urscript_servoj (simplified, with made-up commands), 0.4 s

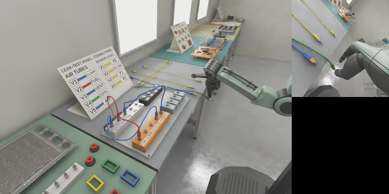R joints -1 -1 112 -45 -109 67, 445 -135 870, -12 -8 -99, 9 -99 7, 17, tips 19 31 149, 20 82 150, 8 52 89, -13 48 80. Torso joints 692. Base. Camera 322 808 1410, 45 -70 -55, -85 -53 -2
servoj([-0.0110, -0.0120, 1.9625, -0.7771, -1.9042, 1.1717])
rq_move(218)
set_thumb([0.019, 0.031, 0.149])
set_index([0.020, 0.082, 0.150])
set_middle([0.008, 0.052, 0.089])
set_ring([-0.013, 0.048, 0.080])
set_torso([0.692])
set_base([0.000, 0.000, 0.0000])

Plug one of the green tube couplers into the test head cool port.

servoj([-0.0981, 0.0206, 1.7811, -0.9245, -1.9046, 1.3179])
rq_move(217)
set_index([0.020, 0.081, 0.150])
set_middle([0.008, 0.052, 0.090])
